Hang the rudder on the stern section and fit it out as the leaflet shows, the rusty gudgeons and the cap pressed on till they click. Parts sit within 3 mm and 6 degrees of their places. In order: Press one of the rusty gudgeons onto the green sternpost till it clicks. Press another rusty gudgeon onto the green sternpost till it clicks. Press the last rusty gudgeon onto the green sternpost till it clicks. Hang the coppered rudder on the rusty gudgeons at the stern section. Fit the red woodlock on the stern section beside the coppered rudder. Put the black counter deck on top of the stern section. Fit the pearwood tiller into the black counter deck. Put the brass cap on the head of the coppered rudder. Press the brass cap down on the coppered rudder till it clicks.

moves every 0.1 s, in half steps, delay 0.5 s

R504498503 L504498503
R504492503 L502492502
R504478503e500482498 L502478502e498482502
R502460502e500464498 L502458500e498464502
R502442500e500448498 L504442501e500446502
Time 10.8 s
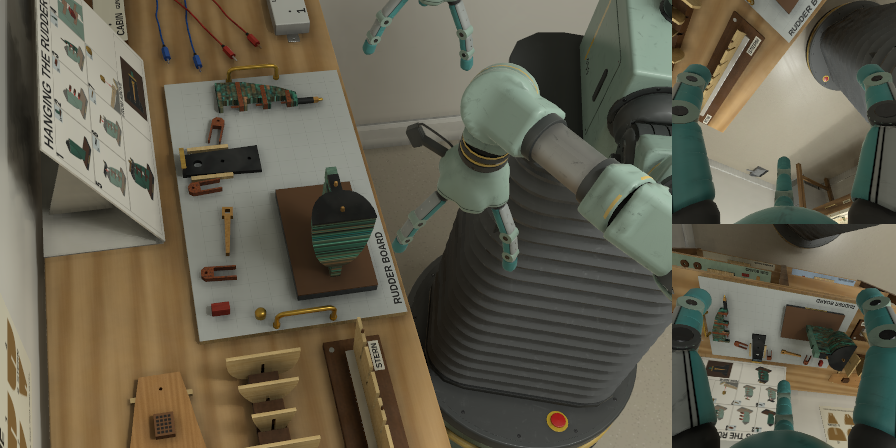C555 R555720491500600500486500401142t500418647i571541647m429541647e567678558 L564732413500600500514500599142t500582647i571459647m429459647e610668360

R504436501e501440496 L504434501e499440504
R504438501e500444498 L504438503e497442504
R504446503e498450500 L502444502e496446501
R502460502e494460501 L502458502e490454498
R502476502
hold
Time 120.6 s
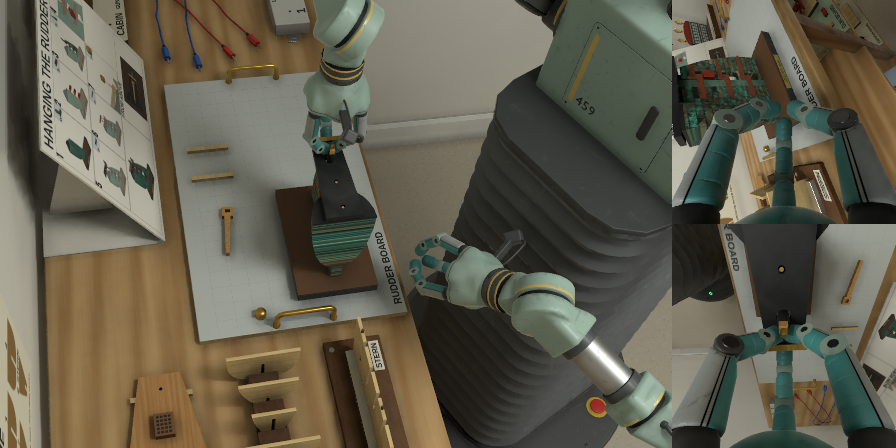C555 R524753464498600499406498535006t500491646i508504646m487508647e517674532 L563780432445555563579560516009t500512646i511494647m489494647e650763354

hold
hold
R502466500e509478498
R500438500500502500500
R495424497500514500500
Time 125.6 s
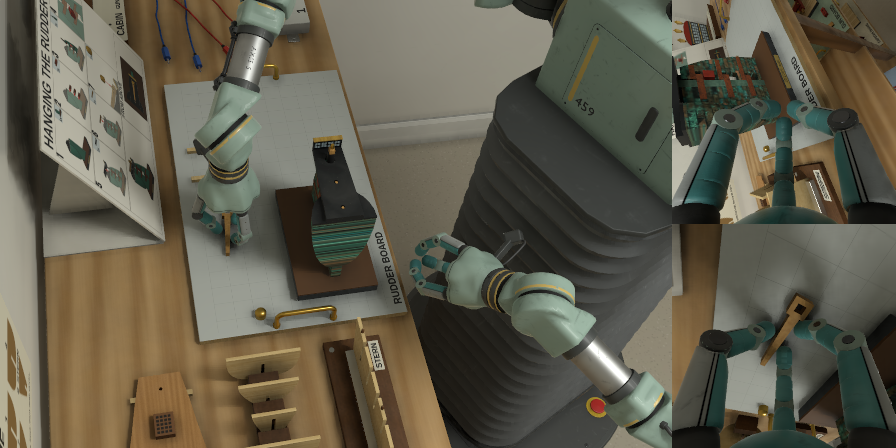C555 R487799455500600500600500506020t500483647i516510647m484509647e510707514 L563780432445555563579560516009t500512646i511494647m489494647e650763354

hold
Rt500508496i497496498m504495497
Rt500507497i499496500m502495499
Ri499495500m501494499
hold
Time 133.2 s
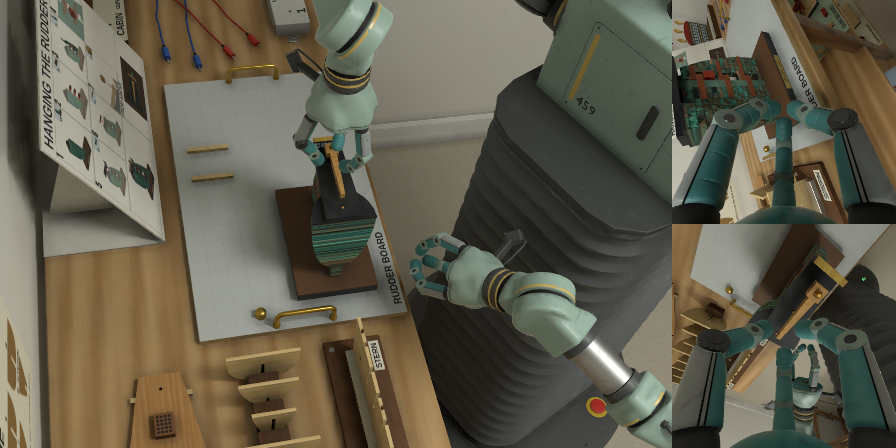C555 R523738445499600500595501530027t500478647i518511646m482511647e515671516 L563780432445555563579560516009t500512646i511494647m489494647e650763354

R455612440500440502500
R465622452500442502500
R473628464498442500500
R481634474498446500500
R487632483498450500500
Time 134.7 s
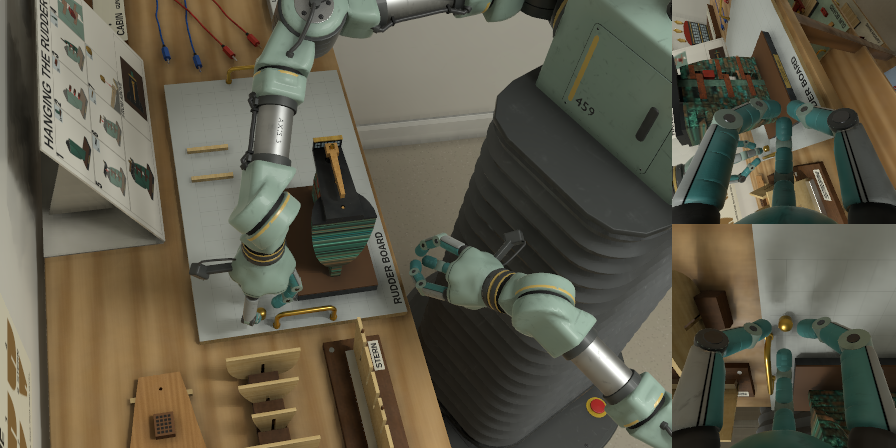C555 R501792416500600501531499595031t500477647i520512646m480512647e514705480 L563780431445555563579560516009t500512646i511494647m489494647e650763354

R501530504
R502522502
R502516502
hold
hold
Rt500499500
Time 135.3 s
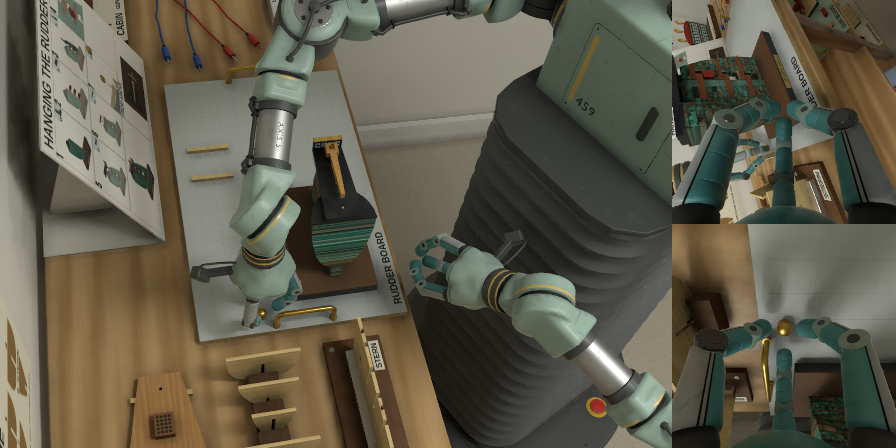C555 R501795416500600500531500595031t500477647i520512646m480512647e514707480 L563780431445555563579560516009t500512646i511494647m489494647e650763354

hold
hold
hold
R502496500t500504500i497498500m503498500
Rt500508500i493496500m507496500
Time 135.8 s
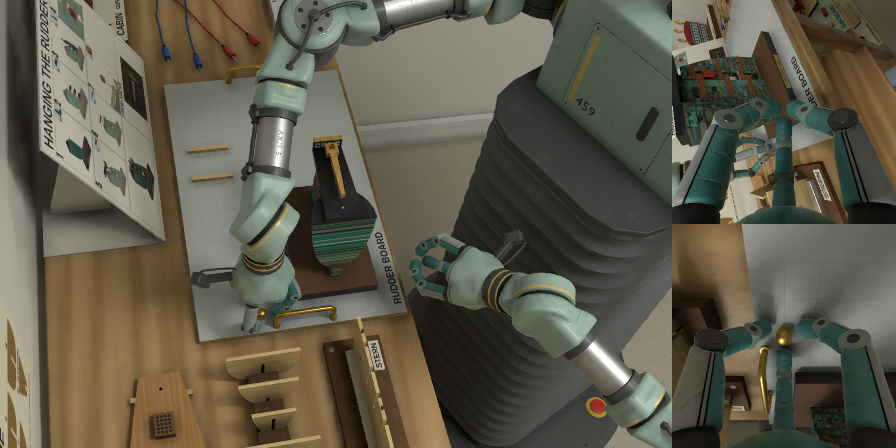C555 R501799417500600500531500595030t500477647i520512646m480512647e514709479 L563780431445555563579560516009t500512646i511494647m489494647e650763354

Rt500504498i496497498m505497498
Rt500507497i491495496m509494496
Rt500506497i492495496m508495496
Rt500505499i494497498
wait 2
Ri495497498
hold
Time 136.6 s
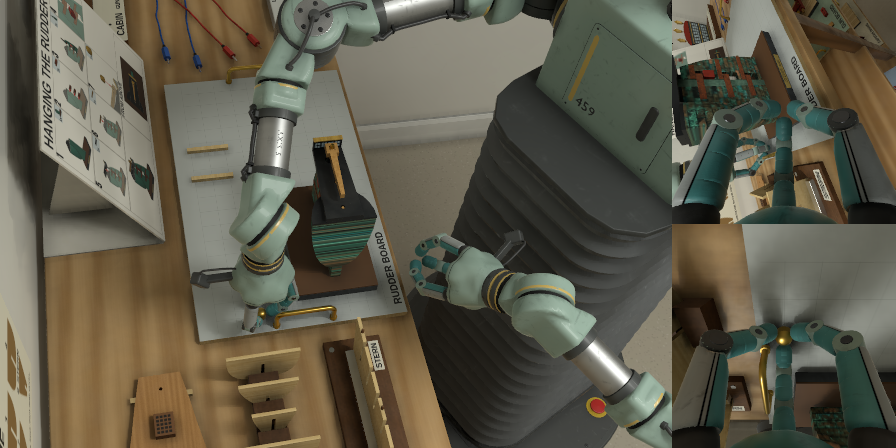C555 R501799416500600500531500595014t500484645i513507644m487507645e514709479 L563780431445555563579560516009t500512646i511494647m489494647e650763354

hold
hold
hold
R501498504
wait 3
R504470503498502500500
R503440505498504500500
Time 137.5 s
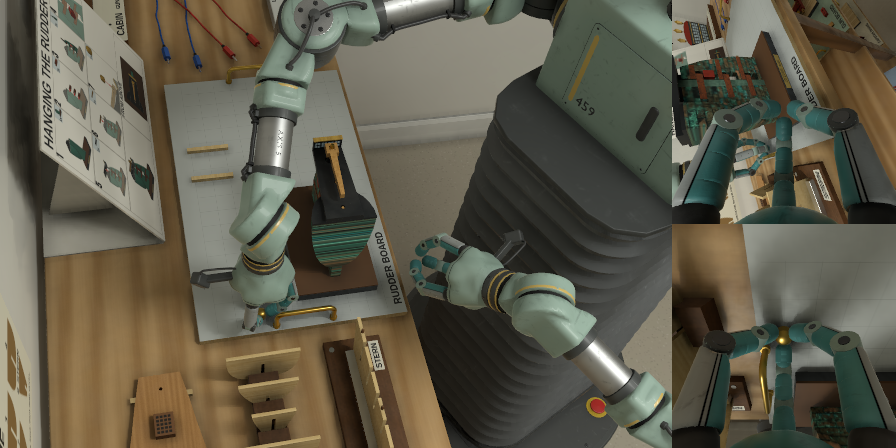C555 R501798416500600500531500595013t500485645i513507645m487507645e514709479 L563780431445555563579560516009t500512646i511494647m489494647e650763354

R506404509500510500500
R511384516500514500500
R515374525500518500500
R520372533500522500500e497414538
R525374540500524500500
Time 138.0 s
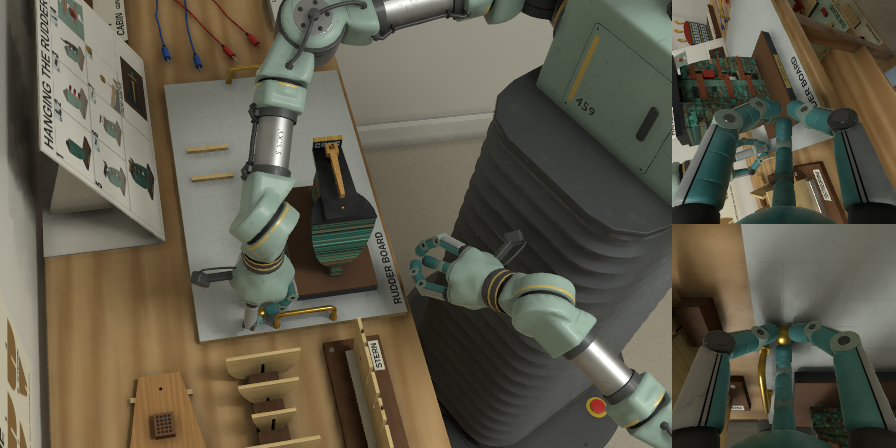C555 R501798417500600500531500595013t500485645i513507645m487507645e514709480 L563780431445555563579560516009t500512646i511494647m489494647e650763354

R528376544500526500500
R529378549500526498500
R530380553502526498500
R537386560502526498500
R541394569502526500500
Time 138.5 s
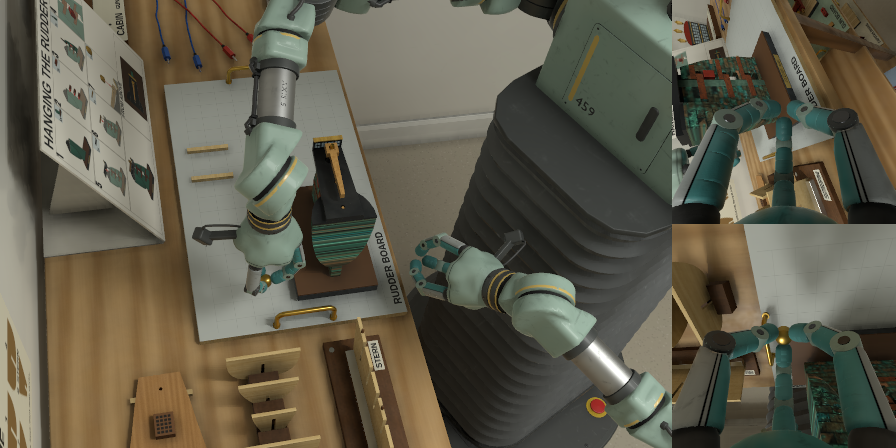C555 R503776420500600499540501591013t500485645i513507645m488507645e512694487 L563780431445555563579560516009t500512646i511494647m489494647e650763354

R549412583500524500500
R555434594500524500500t500505498m505498499
R559464603500522498500
R562490606500520498500
R556512597502518498500
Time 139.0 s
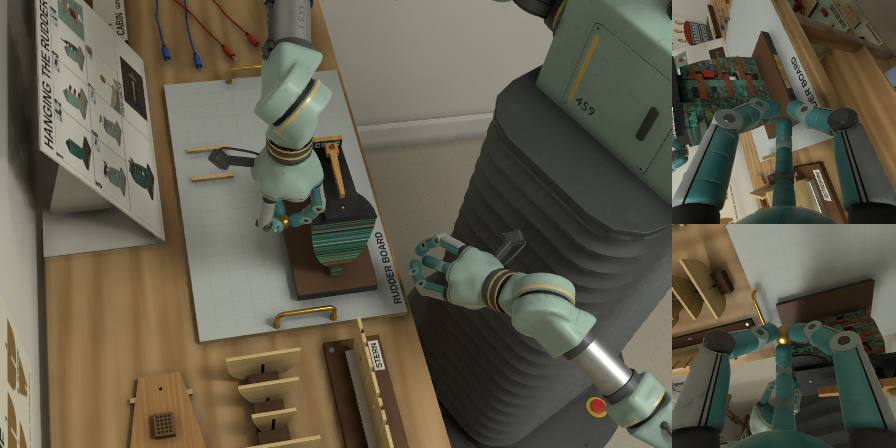C555 R509751430500600499557500582013t500485645i513507645m488507645e513677500 L563780431445555563579560516009t500512646i511494647m489494647e650763354

R549522581502514498500
R533518551t500504498m505497496
R517508526500504500500
R509502508500502500500
hold
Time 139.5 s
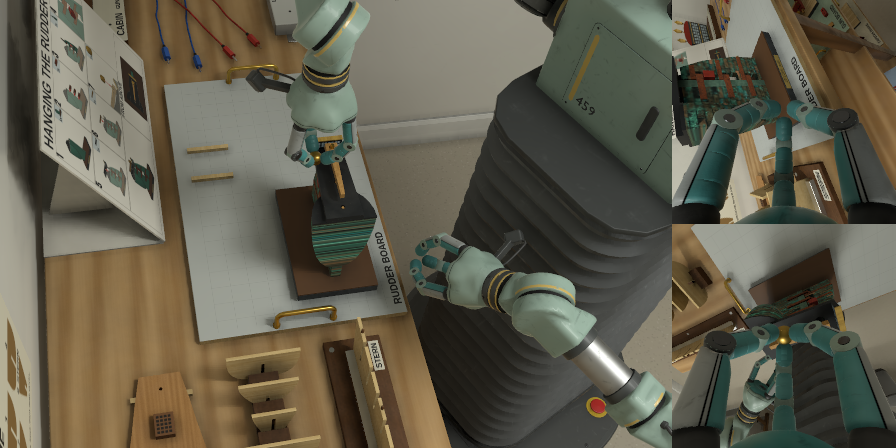C555 R518739447500600499569501573013t500486645i513507645m488507646e516671520 L563780432445555563579560516009t500512646i511494647m489494647e650763354

hold
hold
hold
R500498498502500502500
R501500494501500506500
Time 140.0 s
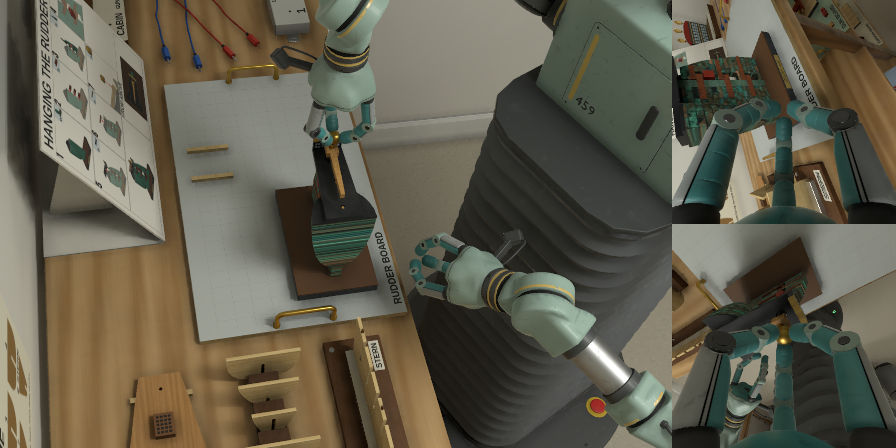C555 R525742460500600499574500567013t500486645i513507645m488507645e516674530 L563780432445555563579560516009t500512646i511494647m489494647e650763354

R501500494i494498497m504497498
R503502496
R502504498
R502506500
R502508500
R502508500e499500494
R502506500
